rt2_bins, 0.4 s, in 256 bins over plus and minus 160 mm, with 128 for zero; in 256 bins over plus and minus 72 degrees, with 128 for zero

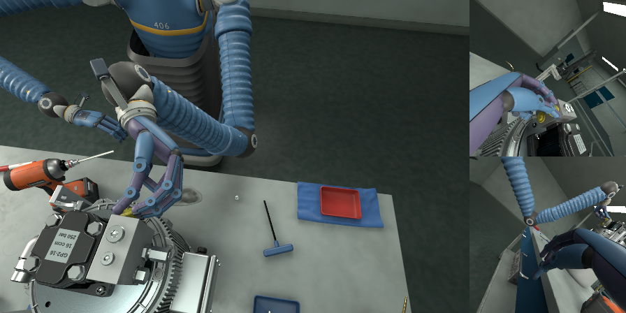R 510 -101 42, 13 60 -79, 17 77 61, 30, tips 15 19 144, 23 64 142, 6 64 142, -10 65 137. L 870 224 484, 100 -9 1, -9 -98 17, 14, tips 13 -26 144, 23 -52 140, 7 -57 142, -9 -34 61. Camera 955 380 837, -46 -5 -88, -13 99 1

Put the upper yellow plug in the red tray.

0 128 128 128 128 128 128 190 128 128 128 128 128 128 128 128 128 128 128 128 88 138 122 133 133 130 255 128 129 128 129 127 129 128 126 129 128 129 130
